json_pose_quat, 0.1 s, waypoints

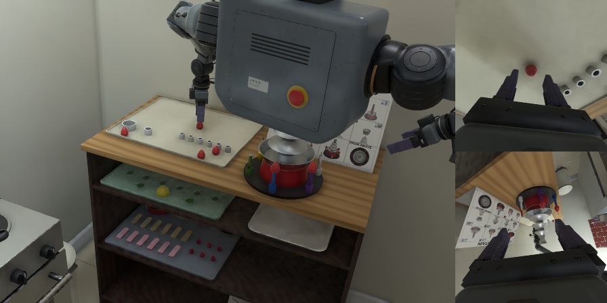R 376 -182 269, 7 76 -64, -100 9 0, 94. L 462 615 64, 0 0 -100, -73 -69 0, 52. Base. Camera -896 -429 861, 73 48 -49, 58 -81 7
{"right": {"position": [0.376, -0.182, 0.269], "rotation": [0.313, -0.613, 0.668, 0.284], "gripper": 0.094}, "left": {"position": [0.462, 0.615, 0.064], "rotation": [0.001, 0.918, -0.396, -0.001], "gripper": 0.052}, "base": [0.000, 0.000, 0.000]}

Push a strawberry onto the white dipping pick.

{"right": {"position": [0.376, -0.182, 0.270], "rotation": [0.312, -0.609, 0.671, 0.285]}, "left": {"position": [0.466, 0.618, 0.039], "rotation": [0.001, 0.918, -0.397, -0.001]}}
